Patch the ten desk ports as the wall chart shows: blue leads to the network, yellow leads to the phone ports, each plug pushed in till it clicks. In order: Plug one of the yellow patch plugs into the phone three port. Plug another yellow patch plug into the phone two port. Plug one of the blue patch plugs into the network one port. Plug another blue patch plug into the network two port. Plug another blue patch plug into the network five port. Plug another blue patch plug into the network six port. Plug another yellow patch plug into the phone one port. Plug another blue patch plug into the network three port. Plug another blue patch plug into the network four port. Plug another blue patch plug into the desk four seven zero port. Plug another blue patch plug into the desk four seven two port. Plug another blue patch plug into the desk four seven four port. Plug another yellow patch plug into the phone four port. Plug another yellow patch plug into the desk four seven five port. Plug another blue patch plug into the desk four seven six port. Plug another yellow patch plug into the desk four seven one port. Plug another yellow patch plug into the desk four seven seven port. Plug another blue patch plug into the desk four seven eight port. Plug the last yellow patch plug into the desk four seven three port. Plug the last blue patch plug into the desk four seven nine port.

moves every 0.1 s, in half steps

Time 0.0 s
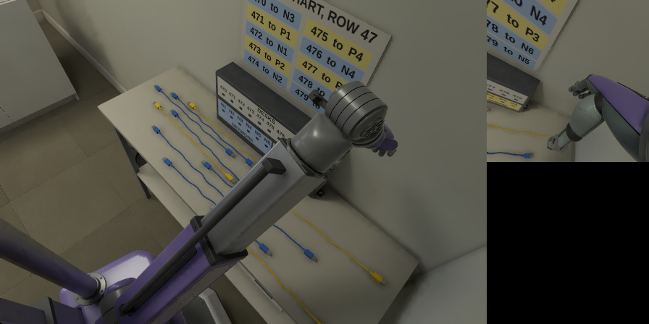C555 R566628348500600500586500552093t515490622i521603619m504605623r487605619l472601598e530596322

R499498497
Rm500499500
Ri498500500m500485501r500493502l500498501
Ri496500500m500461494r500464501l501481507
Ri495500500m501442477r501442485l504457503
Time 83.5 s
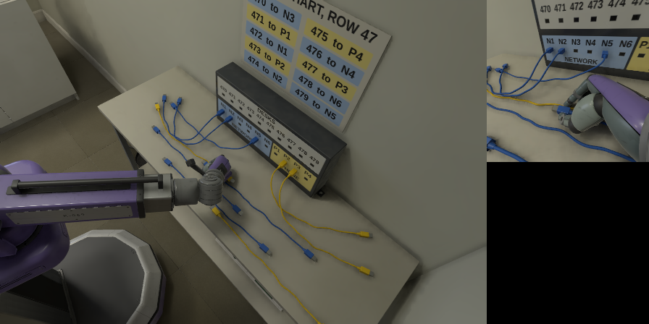C555 R481716398455577545570500571000t515534622i516562622m506536587r492531578l483532570e462676349

Rt500503498i499501500m500500499
Rt501511495i501493498m500499496r500499497l500499498
Rt502518492i502484496m500498496r500499496l501499496
Rt502519492i503482495m500498496r500499496
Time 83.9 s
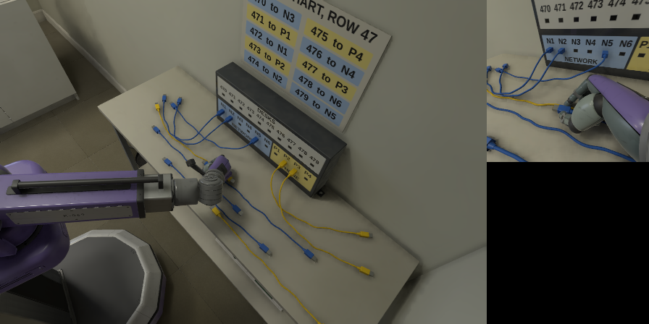C555 R481716398454577545570500571000t515537621i516562622m506536585r492531577l483532569e462676349

Rt502516494i503484496m501498496r500499496l501499496
Rt502520492i503480494m501498496r500499496l501499496
Rt502517494i502483495m500499496r500499496
Rt502516495i502486496m500499496r500499496l501500496
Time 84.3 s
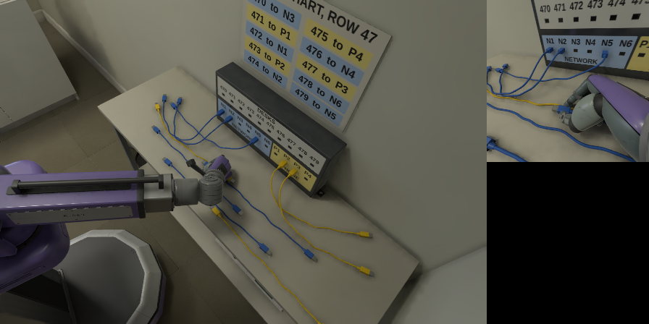C555 R481716398454577545570500571000t515537621i516561622m507533580r492529572l484531563e463676349

Rt501511497i501491498m500499496r500499496l501500496
R501496498t502513496i502489497m500499496r500499496
R509474494500508500500t502515494i502486496m500499496r500499496l500500498
R520452489500520500500t502513495i502488497m500499496r500500496l500500498
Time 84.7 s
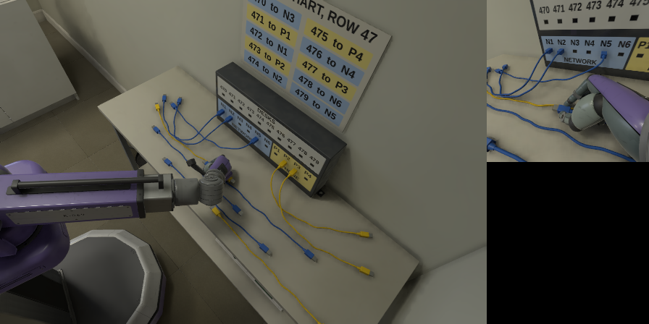C555 R482715397455576546571500570000t515537622i516562622m507532575r492528568l484531559e462675348

R529458489501536498500t501511496i501490498m500500496
R535476495501548498500i501489498r500500497
R537482499500554500500t502514495i502486497m500501498
R538476501500554500500t502516494i502485496m500500498r500501498
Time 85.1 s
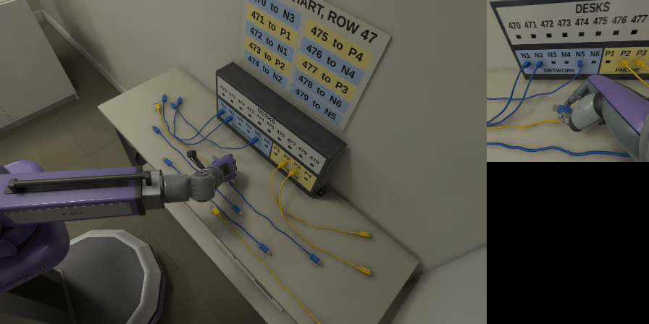C555 R490708396471577557589500545000t515537622i516562622m507532571r492528565l484531557e456669348

R542464502500556500500t503519492i503483495m500500499
R548454504500556500500t503521491i503482495r499501498
R552452506499556497500t503522490i503479494
R550458508499556497500i503479493
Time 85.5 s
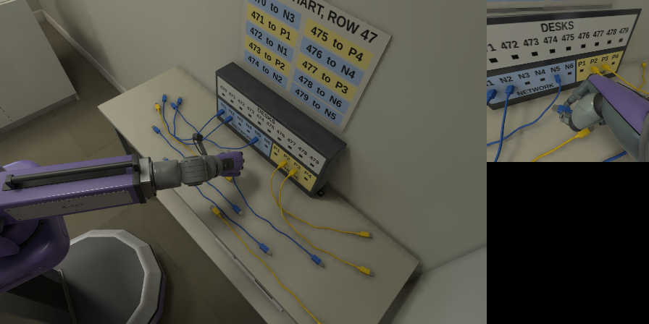C555 R501700397495577564600500507000t515537622i516561622m507532570r492529565l484531557e451663354

R544470506501556498500r500500498
R537482503501556498500
R524492500498554499500
R520496499498556499500
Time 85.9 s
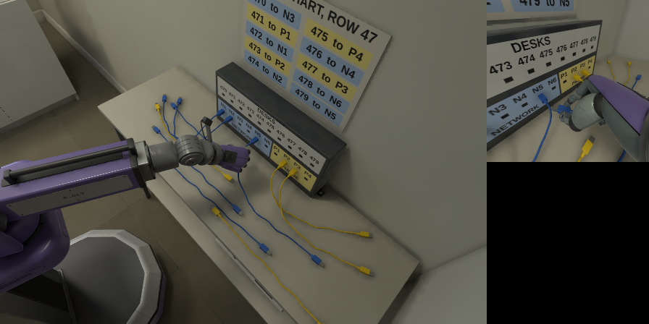C555 R509696398520577561595501468000t515537622i516562622m507532570r492529564l483531556e448659364

R526496501499556497500
R534496504499556497500
R539498510500550500500
R540504515500544500500
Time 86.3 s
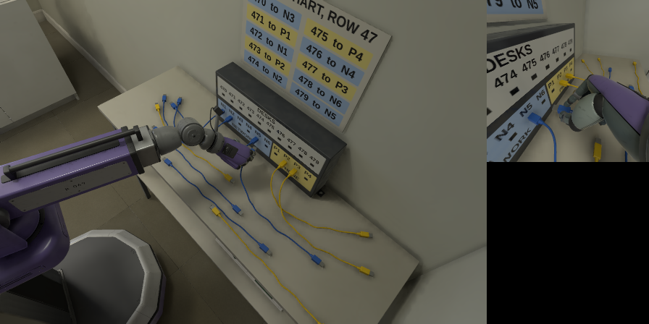C555 R517695398542576549576500435000t514538622i516562622m507532570r492529564l483531556e450659377

R535516519498528499500
R527526521498512499500
R514520512t504519492i503483495
Rt503513495i502489497
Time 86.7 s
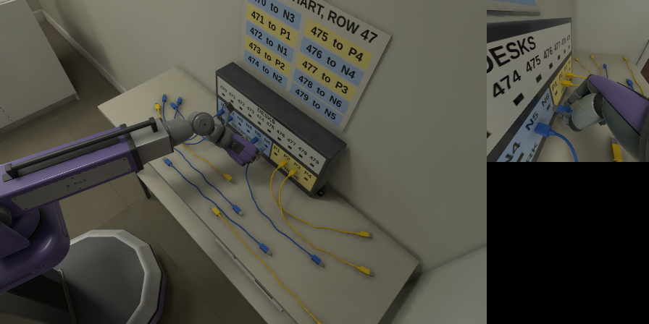C555 R523699402548577543567500426000t514537622i516562622m507532570r492529564l483531556e456662386

Rt502511496i501491498
hold
hold
R505498503497500505500
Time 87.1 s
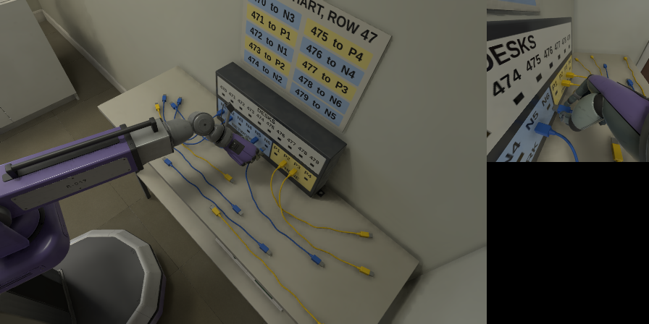C555 R523699402548577543568500426000t515537622i516562622m507532570r492529564l483531556e456662386

R509496508494502508500
R510496510494502508500
R509498508
R510498507499500502500
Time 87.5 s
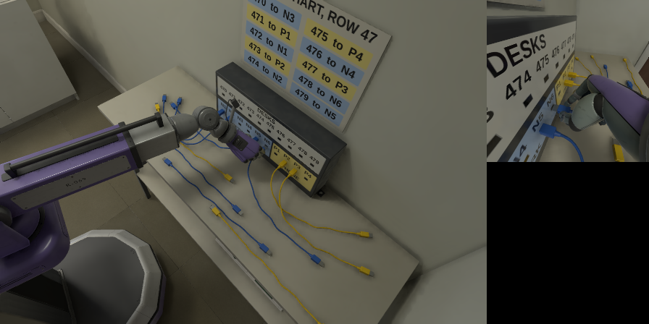C555 R524699404544580540567500426000t515537622i516562622m507532570r492529564l483531556e460661389

R508498506
R505498503
R503500502t504513495i502488497
Rt504515494i502486496
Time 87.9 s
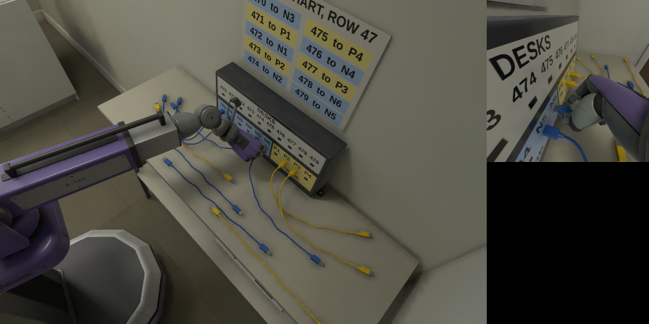C555 R525699404544581540567500426000t514538622i516562622m507532570r492529564l483531556e461660390

Rt505517493i503483495
R502500501t506521490i504478493
R500502507t507531483i506468487m500500501
R499504512t507532482i506466486
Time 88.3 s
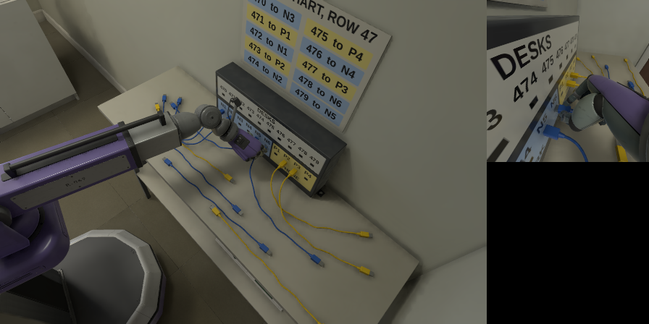C555 R525699405544581540567500426000t514539621i517563622m507532570r492529564l483531556e461661391

R502504516i505465485m500501500
R503504517m500500499
R508504520
R511504522
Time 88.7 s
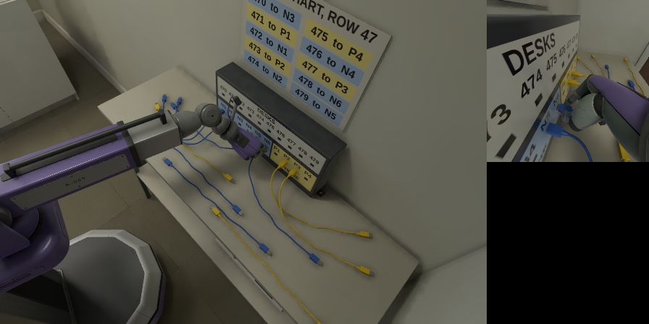C555 R526699406544581539566500425000t514540621i516564622m507533570r492529564l483531556e461661393

R515504525t506530483
R516506523
R513506521502498501500
hold
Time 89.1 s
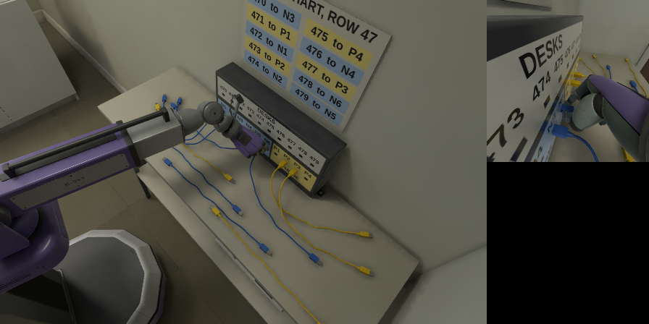C555 R527699408544581539566500425000t511542620i515565623m507532570r492529564l483531556e463661394

hold
hold
R503506507t508525487i506466487
R498504496t506518491i504475492
R498504496t501507498i501491499r500500499
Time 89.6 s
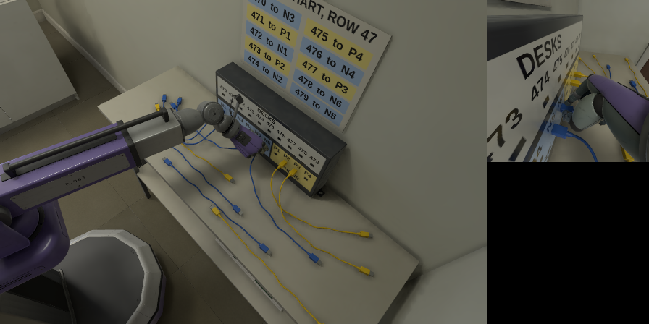C555 R527699408544581539566501425000t512541620i515565623m507532570r492529564l483531556e463660394

Rt499500500i500501500r500500499l500500499
Rr499500500l500500499
Rt499500499i500501500r499500500l500500501
Rt499500499r500500501l500500501
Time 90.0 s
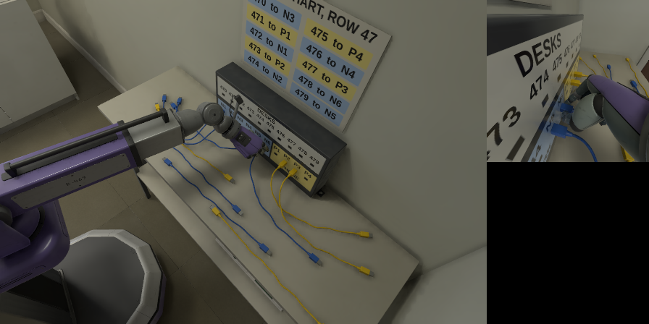C555 R527700408544581540567501425000t511540621i515567623m507532570r492528565l483531556e462661393

Rt499498499i500502500r501500500
Rt501490500i500506500m500500504r500500503l500500502
Rt503486501i500507500m500501507r499501506l500500508
Rt504490502i500503500m500502512l500500507
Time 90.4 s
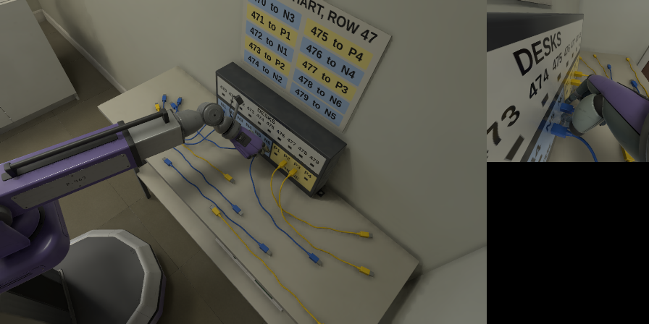C555 R527700408544581540567501426002t511534620i515571623m507532572r492528567l483530557e462661393

Ri500499500l500501509
Rt502495502i500497500m499502506r500501503
Ri500497500m499501503r500501503l500501505
R502500497t501494502i500497500m500501503r500501503l500502505
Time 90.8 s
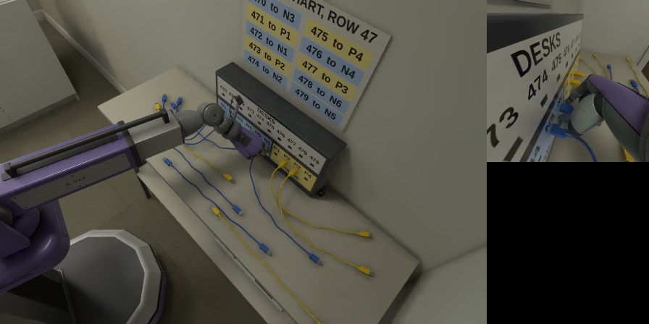C555 R527700407544581540567501426009t515529621i515571623m506535583r492530575l482531567e462661393

R504496491t500497501i499496500m500502504r500501503
R493474481500504500500i500497500
R477452473499510497500t500501500m500501502
R454454469499524497500l500500501
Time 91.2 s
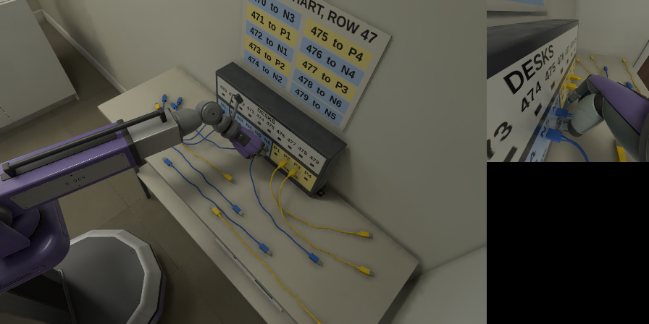C555 R525695404545580539564500424011t515526623i515567623m506537587r492531578l482532570e461657391

R439470468499540497500t500502499
R434500477499550497500
R433524481498558496500
R434538487498560496500
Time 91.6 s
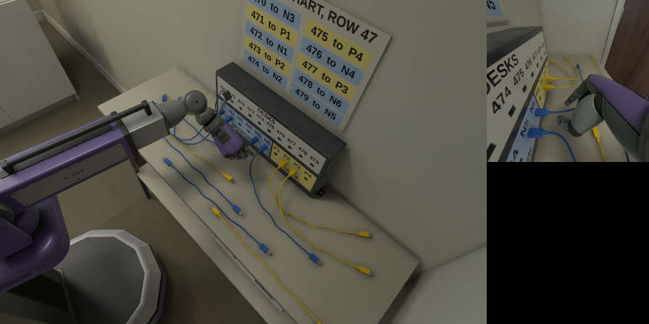C555 R513694398557579521536499407009t516528622i515567623m506537587r492531578l482532570e451657397

R433540488499562497500
R433538488499562497500
R434536487499560497500
R437536486499560497500
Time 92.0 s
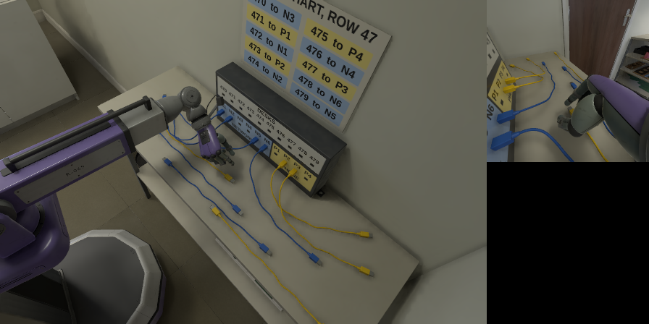C555 R499702395563577495494499400009t516528622i515567623m506537587r492531578l482532570e447664408

R442536485501558498500
R455528489500546500500
R468520490502534501500
R483510493502518501500
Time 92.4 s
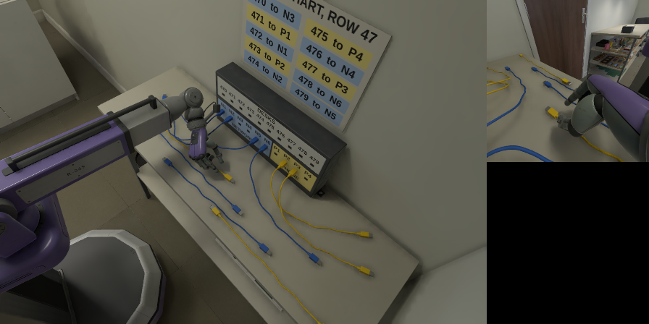C555 R489707392560576475462500408009t516528622i515567623m506537587r492531578l482532570e448669414

hold
hold
hold
R517508490499504502500
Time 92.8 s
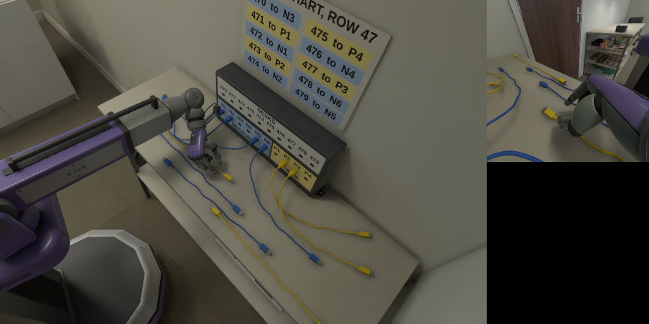C555 R488708391559577474459500409009t516528622i515567623m506537587r492531578l482532570e449670414

R532518481
R538526480500504500500
R533528484500504500500i500499500
R522528489t500502500i500496500
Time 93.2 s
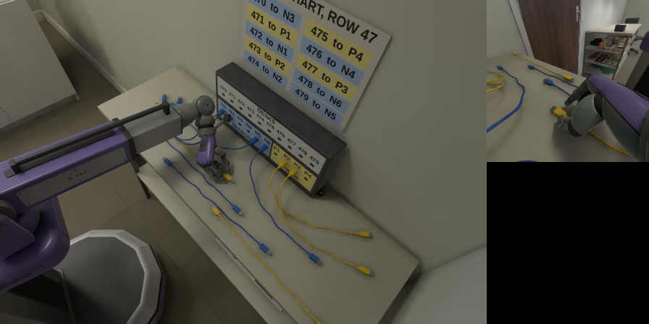C555 R496714388557577471456499410008t516528622i515566623m506537587r492531578l482532570e457674412

R513526492t500506499i501492499m500499497r500499498l501500499
R505516496t500501500i500499500m499500500r499500500l501500500
Ri499502500m500500501
Rt499498501i499504501m500500501
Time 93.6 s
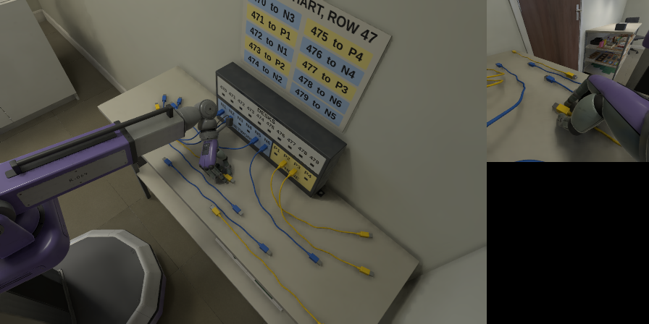C555 R497717387557577471456499410004t516531621i515564622m506536587r491531578l482532570e458677412

Rt499501501i501495499
Rt499503501i501495499
Rt499504500i501497499
Rt499501500i499505501
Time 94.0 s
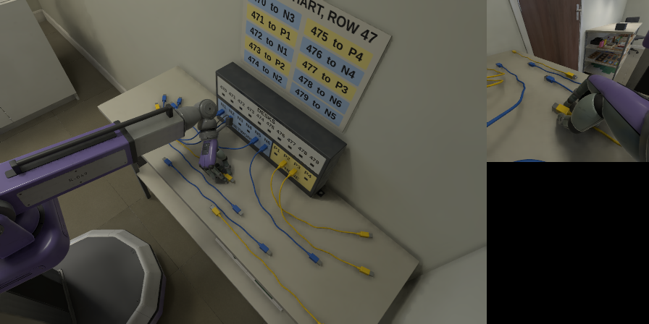C555 R497717387557577471456499410001t516532622i516562622m506536587r491531578l482532570e458677412

Rt499508497i500497500m500500498r501499498l501500499
R501500496t500516494i501488497m500498496r501499496l501499497
Rt501517493i503484496m500498496l502499496
Rt500508497i501492498m500498496r500499496l502499496
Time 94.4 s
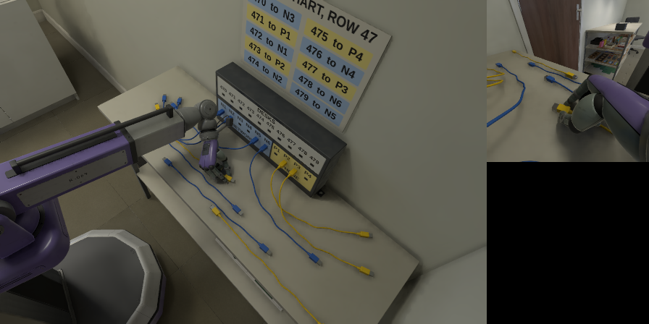C555 R497717387557577471456499410000t516537621i516562622m506534583r492530575l483531566e458677412

Rt501505498i501494499m500498496r500499496l502500496
Rm500499496r500499496l501499496
Rm501499496r500499496l501499496
Rt501508498i501491498m501499496r500499496l500499496
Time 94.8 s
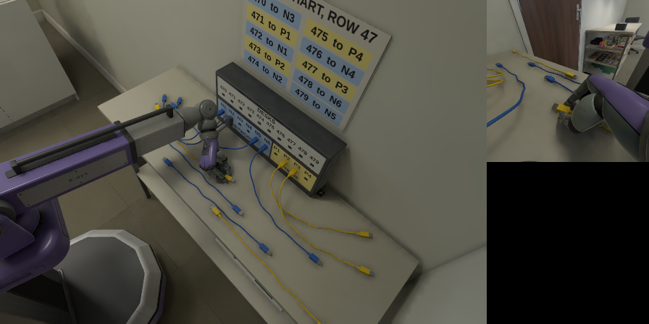C555 R497717387557577471456499410000t516536621i516562622m507533578r492529571l484530561e458677412

Rt501509498m500499496r500499496
R501484503500496500500m500499496r500499496l500501498
R502458508500486500500m500499496r500499496
R512442508500472500500
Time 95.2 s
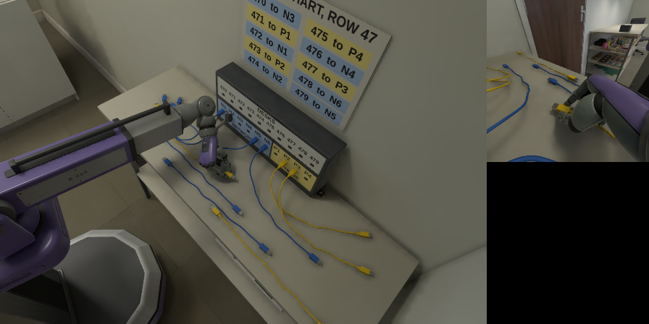C555 R498711389559577475462499407000t516536622i516562622m507532573r492528567l483530558e457674412

R528442502500458500500m500500497r500500497l500501499
R539448495500448500500t501511496i501489497
R545452494501446498500t502513495i502487496m500501498
R545460494501444498500t502515494i502485496r500501498
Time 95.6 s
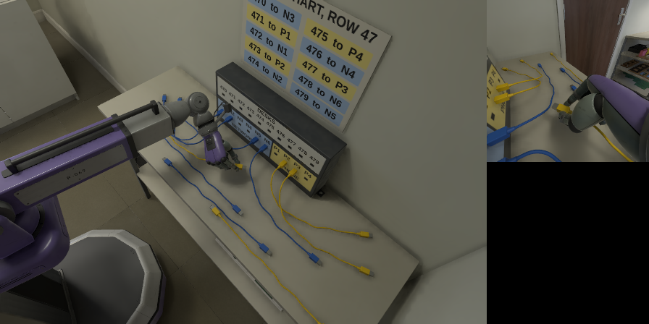C555 R506701389563577498497499400000t516536621i516561622m507532571r492528565l483531557e453665404

R547468495501444498500t502517493i503483495
R545476494501444498500t502519492i503481494r500501498
R547482495501444498500t502519492i503480494
R548486496501444498500
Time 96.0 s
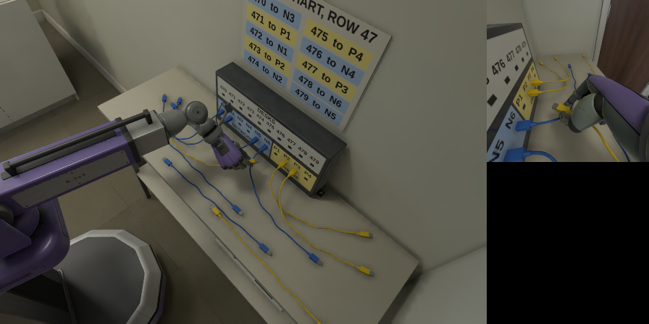C555 R516697390559577523537499407000t516537621i516561622m507532570r492529564l483531557e452660391

R548490496501444498500
R549492499501446498500
R550498505501452498500
R547510510501466498500t503521491i503482494
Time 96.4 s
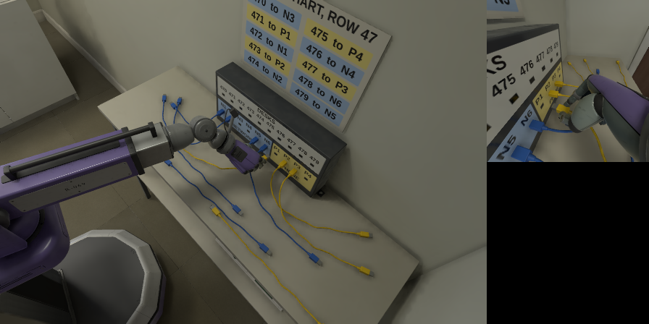C555 R526696392547577542567499426000t516536622i516560622m507532570r492529564l483531557e457659379

R536524515501482498500
R520524513
R508512506
Rt503517493i503484495
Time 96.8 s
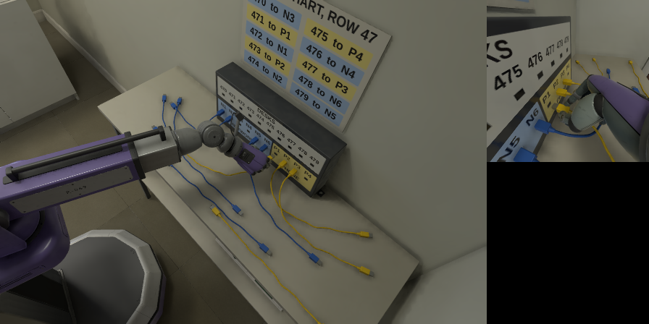C555 R530700394546577544570499429000t516537621i516561622m507533570r492529564l483531557e462663379

Rt502510496i501490497m500500499l501500500
Rt502508497i501492498
hold
hold
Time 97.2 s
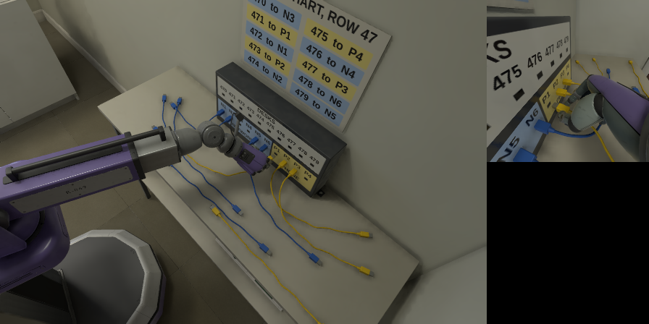C555 R530700394546577544570499429000t517537621i516562622m507533570r492529564l483531556e462663379

hold
R502498501499494502500
R505496503498490503500
R508496506498490503500
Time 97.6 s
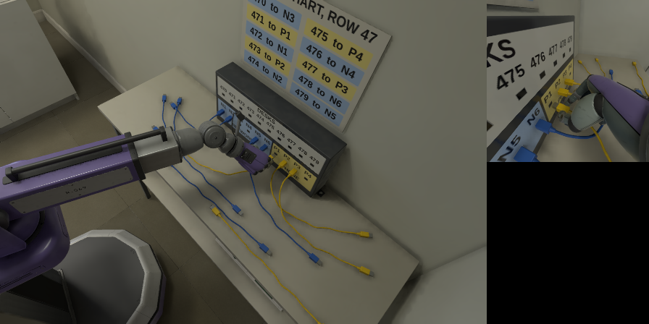C555 R530700395543578546573500432000t517537621i516562622m507533570r492529564l483531556e463662378

R510496507499494502500
R510498507
R510498507
hold
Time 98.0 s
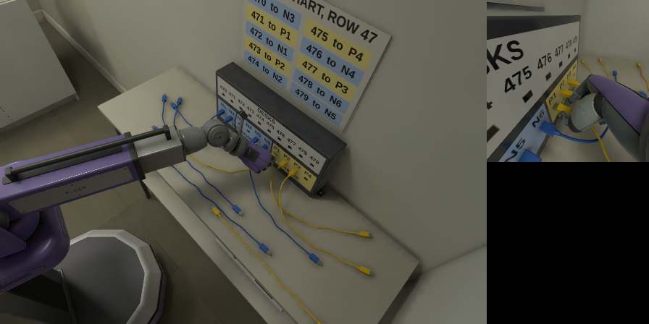C555 R532700396541579546574500433000t516537621i516562622m507533570r492529564l483531556e466662379

R503498502t501509497i501490498
Rt502511496i502488497l500500501
Rt502513495i502485496
R501498503t503518492i503480494m500500501
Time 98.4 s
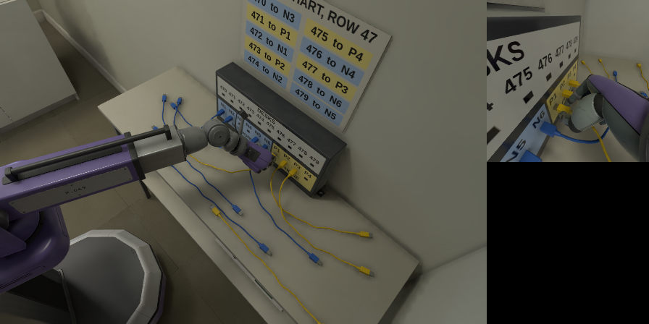C555 R533700396541579546574500433000t516537621i516562622m507532569r492529564l483531556e466662379

R502500508t505527486i506471489l501500501
R503500517t505531483i506468486
R507502519i507466485
R508500520502498501500t505530484
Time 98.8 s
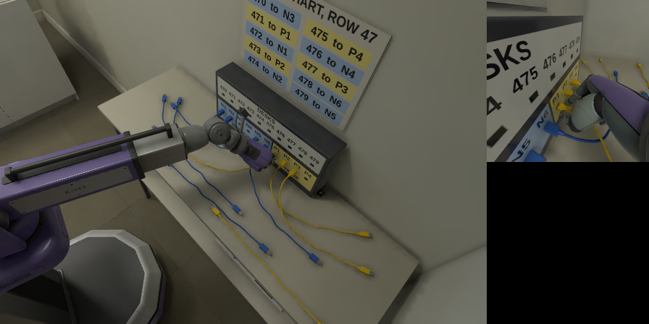C555 R533700398542579545574500433000t515539621i516562622m507532570r492529564l483531557e467662381

R513502523i507466485
R515502525m500500499
Rt505529484
R509504518
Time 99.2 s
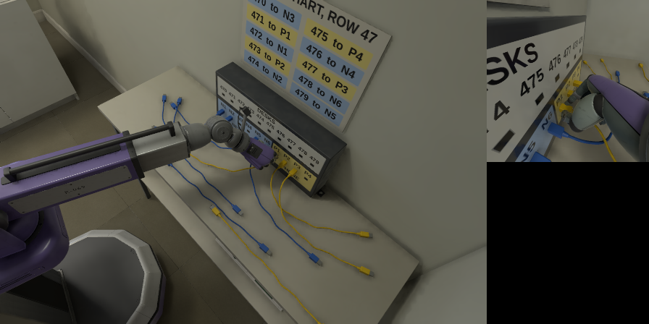C555 R534699399541579546574500433000t513541620i515564622m507533570r492529564l483531557e469662382

hold
hold
R503502507t507526486i506465486
R497502498t505519491i504474492
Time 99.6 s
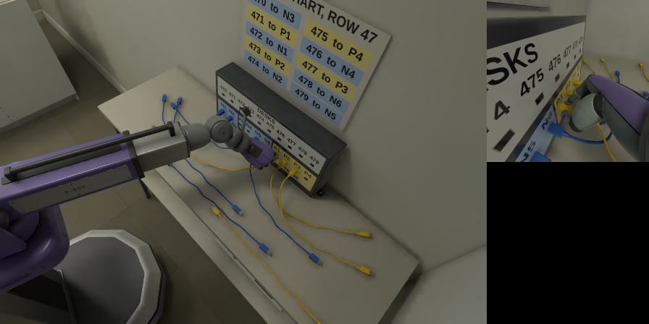C555 R534699399541579546574500433000t513541620i515565623m507533570r492529564l483531557e468662382

R497502498t501507497i501491498
Rt499500500i500501500r499500500l500500499
Rt499499500r500500499l500500499
Rt499499500r501500500l500500501
Rt499499500i500499500r501500500l500500501
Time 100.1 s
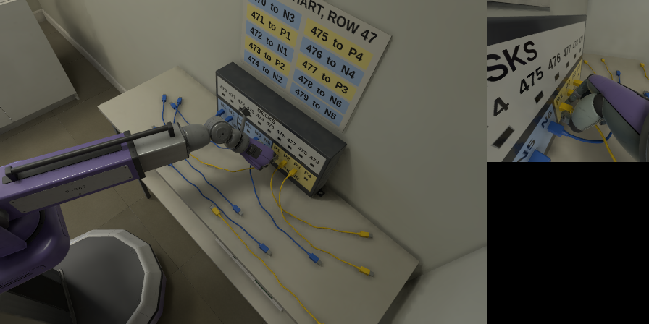C555 R534700399541579546575500434000t512539620i515568623m507533570r493529564l483531556e468662381

Rt499497500i500501500
Rt500490500i500505500m500500504r499500503l500500502
Rt502489501i500505500m500501507l500499506
Ri500503500m499502512r499501509l500500506
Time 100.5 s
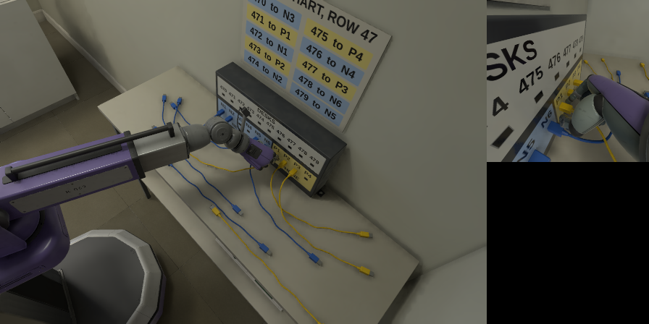C555 R534700399541579547575500434007t513530621i515572623m507533575r492529567l483531560e468662381

Ri500499500l500501509
Rt502496502i500497500m500502506r499501504l500501505
Rt502496502i500497500m500501503r499502504l500501507
R503498495t502495502m500501503r499501503l500500504
